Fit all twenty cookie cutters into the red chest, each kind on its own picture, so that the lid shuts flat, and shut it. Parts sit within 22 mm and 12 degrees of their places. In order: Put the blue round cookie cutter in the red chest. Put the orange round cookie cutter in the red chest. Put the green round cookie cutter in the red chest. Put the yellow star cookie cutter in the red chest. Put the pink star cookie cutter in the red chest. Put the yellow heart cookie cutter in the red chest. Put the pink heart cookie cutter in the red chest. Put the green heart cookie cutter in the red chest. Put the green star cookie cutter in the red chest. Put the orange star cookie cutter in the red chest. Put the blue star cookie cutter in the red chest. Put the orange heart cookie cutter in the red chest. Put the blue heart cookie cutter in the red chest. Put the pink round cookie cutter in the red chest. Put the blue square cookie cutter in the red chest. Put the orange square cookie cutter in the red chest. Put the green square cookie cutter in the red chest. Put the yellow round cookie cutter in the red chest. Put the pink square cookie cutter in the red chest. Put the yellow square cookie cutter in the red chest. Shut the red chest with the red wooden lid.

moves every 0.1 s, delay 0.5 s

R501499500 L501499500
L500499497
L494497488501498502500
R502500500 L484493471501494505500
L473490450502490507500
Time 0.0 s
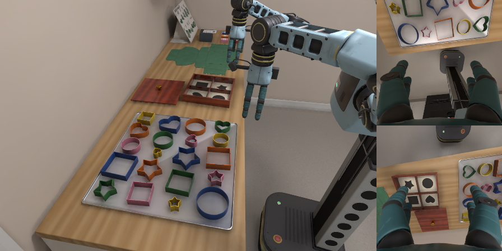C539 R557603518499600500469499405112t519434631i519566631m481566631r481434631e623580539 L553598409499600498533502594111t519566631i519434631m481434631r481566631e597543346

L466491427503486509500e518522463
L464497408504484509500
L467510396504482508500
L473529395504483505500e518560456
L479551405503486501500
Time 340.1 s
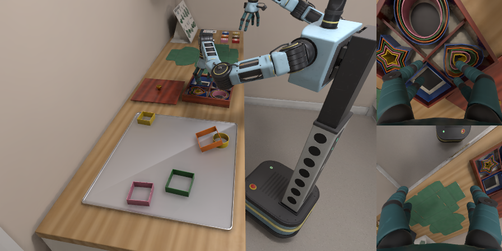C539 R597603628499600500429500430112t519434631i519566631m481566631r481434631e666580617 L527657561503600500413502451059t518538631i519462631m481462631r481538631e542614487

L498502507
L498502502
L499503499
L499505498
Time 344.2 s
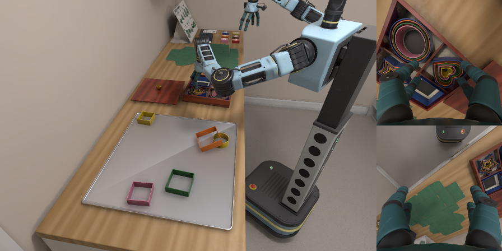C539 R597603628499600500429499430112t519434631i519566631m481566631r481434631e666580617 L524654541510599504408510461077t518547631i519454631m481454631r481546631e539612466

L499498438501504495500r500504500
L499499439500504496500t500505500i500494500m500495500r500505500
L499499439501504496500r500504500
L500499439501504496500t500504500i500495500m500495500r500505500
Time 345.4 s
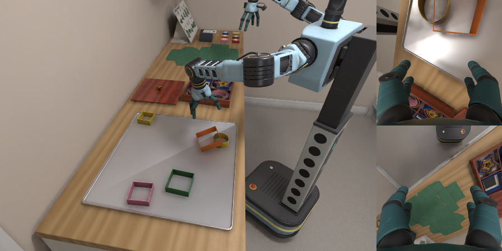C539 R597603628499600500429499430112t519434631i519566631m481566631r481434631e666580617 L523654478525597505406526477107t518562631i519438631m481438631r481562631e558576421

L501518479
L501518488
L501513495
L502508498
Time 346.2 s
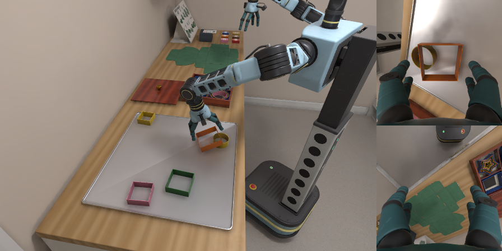C539 R597603627499600500429499430112t519434631i519566631m481566631r481434631e666580617 L522660449532595505407532484110t518563631i519437631m481437631r481563631e565569417

hold
hold
L502499501
hold
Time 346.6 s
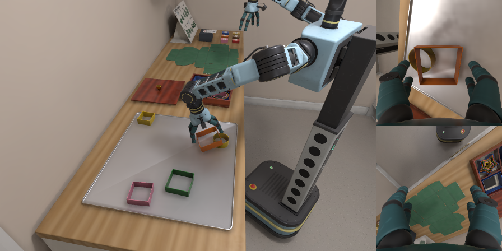C539 R597603628499600500429499430112t519434631i519566631m481566631r481434631e666580617 L522663448532594505407533484110t518563631i519437631m481437631r481563631e564570417

L501499501
hold
hold
hold
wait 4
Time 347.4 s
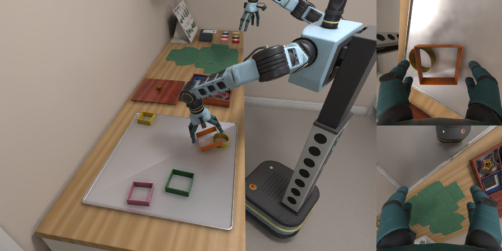C539 R597603628499600500429499430112t519434631i519566631m481566631r481434631e666580617 L522663448532594505407533484110t518563631i519437631m481437631r481563631e564570418

hold
L503500501
L504501501500499500500
L504504501
L504506501
L504508501
L505510501
L505510500
L505509500
L504506500
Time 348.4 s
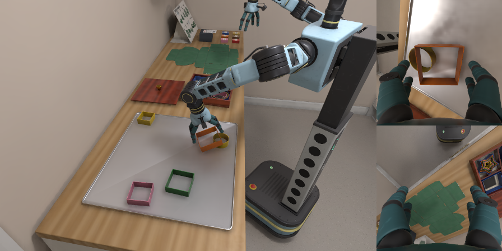C539 R597603628499600500429499430112t519434631i519566631m481566631r481434631e666580617 L522663449532594505407533483110t518563631i519437631m481437631r481563631e564570418

L504504500
hold
hold
hold
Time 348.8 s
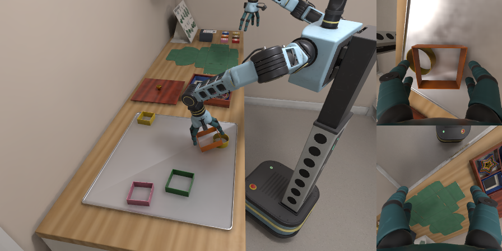C539 R597603628499600500429499430112t519434631i519566631m481566631r481434631e666580617 L523667449533594505407533483110t518563631i519437631m481437631r481563631e563571418

Lt500496500i500504500m500504500r500495500
hold
Lt500496500i500504500m500504500
Lt500496500i500504500m500504500r500496500
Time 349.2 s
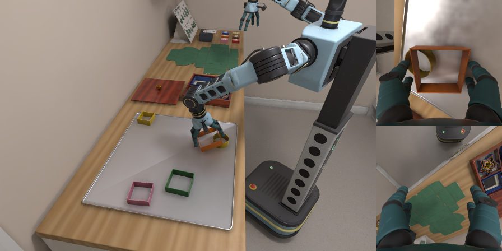C539 R597603628499600500429499430112t519434631i519566631m481566631r481434631e666580617 L524669449532594505407533483110t518563631i519437631m481437631r481563631e563571418

Lt500496500i500504500m500504500r500496500
Lt501500500i500500499m500500499r500499500
Lt500496500i500507501m500507501r500493501
Lt500492501i500514502m500514502r500486502
Lt500489502i500518503m500518503r500481502
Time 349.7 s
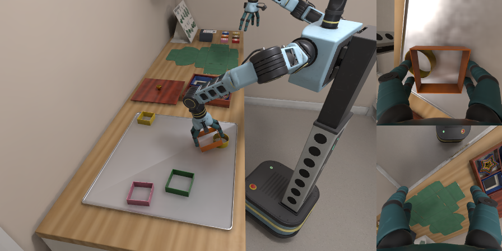C539 R597603628499600500429499430112t519434631i519566631m481566631r481434631e666580617 L524669449532594505407533483100t518558631i519441632m481441631r481558631e563571418

hold
Li500515502m500515502r500484502
Lm500516502r500483502
Li500516502
Lt500490501
hold
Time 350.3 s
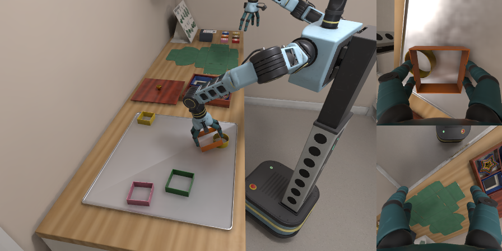C539 R597603628499600500429499430112t519434631i519566631m481566631r481434631e666580617 L524669449532594505407533483093t518555632i519445632m481445632r481555632e563571418

hold
L501497500499500501500
L502495500499501503500
L502491500499501506500
L502488500499502510500
L503486500498503514500
L503486500498503516500e522480495
L503486500498504517500
L503489500499503514500
L502492500499503511500
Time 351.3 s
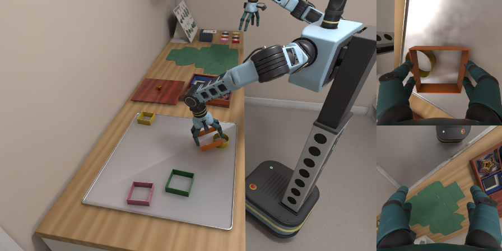C539 R597603628499600500429500430112t519434631i519566631m481566631r481434631e666580617 L524667449530595504406530483093t519554632i519445632m481445632r481554632e564570418

L502495500500502507500
hold
hold
hold
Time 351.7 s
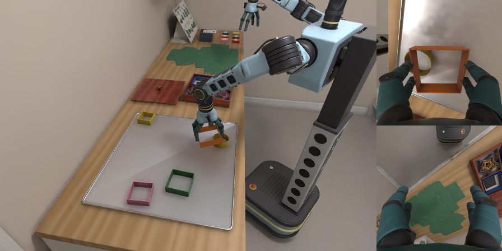C539 R597603628499600500429499430112t519434631i519566631m481566631r481434631e666580617 L525663449512599501402512486093t519554632i519445632m481445632r481554632e571563416

L501497501
L501495503
L501490509
L501487515499501500500
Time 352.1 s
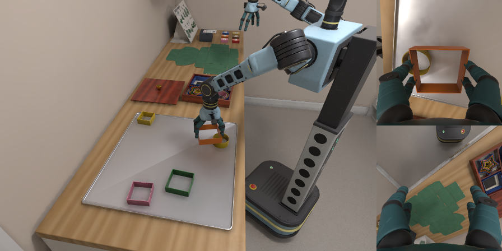C539 R597603628499600500429499430112t519434631i519566631m481566631r481434631e666580616 L525661449502600500401502489093t519554632i519445632m481445632r481554632e575559416

L500488525500502500500
L501491533500503500500
L501495542500504500500
L502498548500505500500
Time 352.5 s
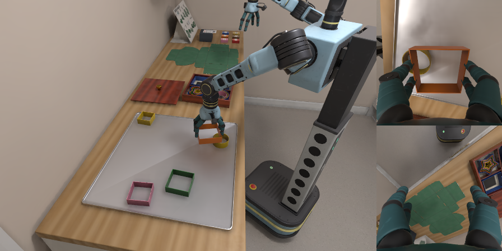C539 R597603628499600500429500430112t519434631i519566631m481566631r481434631e666580616 L524660450502600500401502489093t519554632i519445632m481445632r481554632e575559416

L502500553500505500500
L502500554501505500500
L502499555501505501500
L502499555501505501500
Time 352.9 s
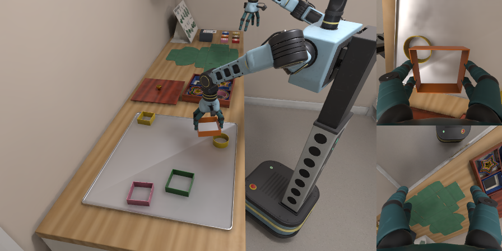C539 R597603628499600500429500430112t519434631i519566631m481566631r481434631e666580616 L524657458502600499400502492093t519554632i519445632m481445632r481554632e573559417

L502499555501505501500
L502499555501504500500
L502499555501504500500
L501499554500504500500e475567537
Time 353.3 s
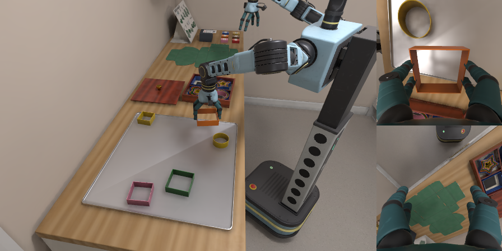C539 R597603628499600500429500430112t519434631i519566631m481566631r481434631e666580616 L524657476502600499400502498093t519554632i519445632m481445632r481554632e564566420

L501498555500505501500
L501497556500505501500
L502497556500505501500
L503498556500505501500
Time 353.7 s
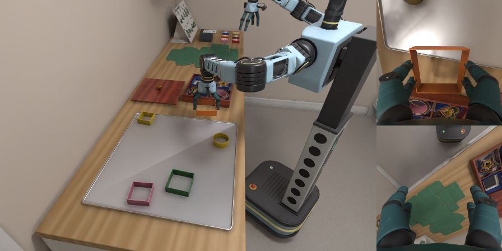C539 R597603628499600500429500430112t519434631i519566631m481566631r481434631e666580617 L525657495502600499400502503093t519554632i519445632m481445632r481554632e553583425

L503499556501505501500
L503500556501505501500
L503500556501505501500
L502500556500506501500
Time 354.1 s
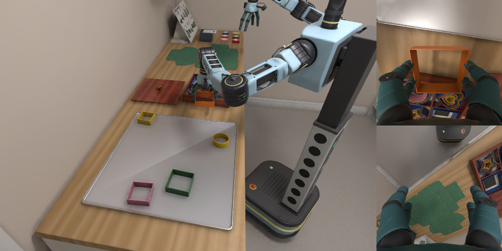C539 R597603628499600501429500430112t519434631i519566631m481566631r481434631e666580617 L524656514502600499400502509093t519554632i519445632m481445632r481554632e545605439

L502500556500506501500
L501501555501505501500
L501501556501505501500
L501500555501505501500
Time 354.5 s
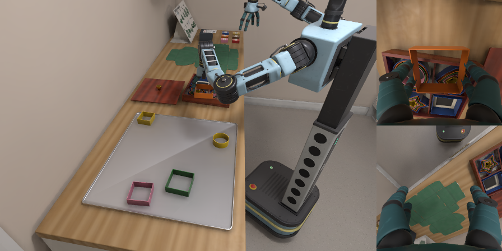C539 R597603628499600500429500430112t519434631i519566631m481566631r481434631e666580617 L525656534502600499401502514093t519554632i519445632m481445632r481554632e541615458

L502499553501505502500
L502499549501505502500
L500499542
L499500533501503501500
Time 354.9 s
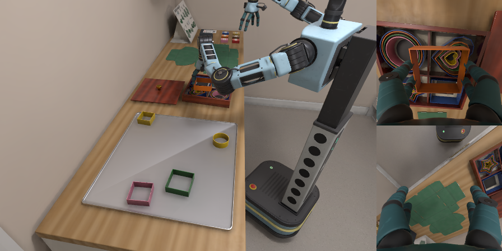C539 R597603628499600500429500430112t519434631i519566631m481566631r481434631e666580617 L525656553503600498402503521093t519554632i519445632m481445632r481554632e541617478

L498501522
L498502513
L498502506502501501500
L499502501
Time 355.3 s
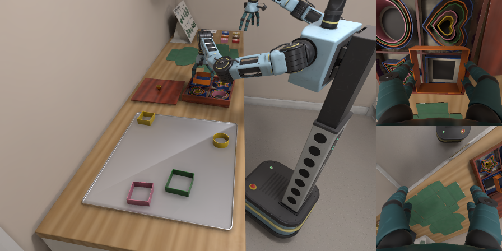C539 R597603628499600500429499430112t519434631i519566631m481566631r481434631e666580617 L525656572502600498404503526093t519554632i519445632m481445632r481554632e546613497

L500503499
L500505498
L500505498
L500505498
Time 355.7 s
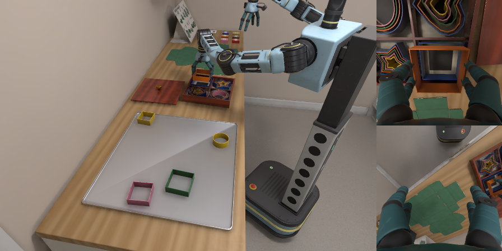C539 R597603628499600500429499430112t519434631i519566631m481566631r481434631e666580617 L525657580502600498404503528093t519554632i519445632m481445632r481554632e550609508

L501504498
L501503498
hold
hold
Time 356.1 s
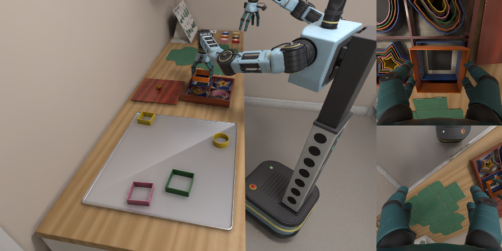C539 R597603628499600500429499430112t519434631i519566631m481566631r481434631e666580617 L525658580502600499404502529093t519554632i519445632m481445632r481554632e550609508

hold
hold
hold
L501500498
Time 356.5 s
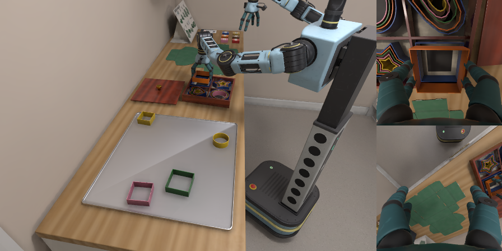C539 R597603628499600500429499430112t519434631i519566631m481566631r481434631e666580617 L525660580502600499404502529093t519554632i519445632m481445632r481554632e550610508

L501500497
hold
hold
hold
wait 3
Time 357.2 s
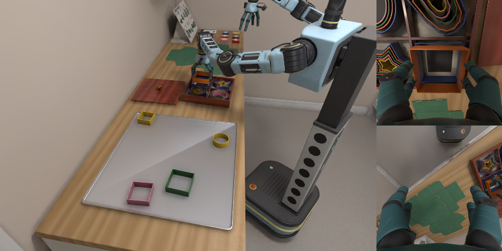C539 R597603628499600500429499430112t519434631i519566631m481566631r481434631e666580617 L525660580501600499404502529093t519554632i519445632m481445632r481554632e550610507

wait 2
L500499499
L500500500
L500500500500499500500
L501501500
L501503499
L501506499
L500508499
L500509499
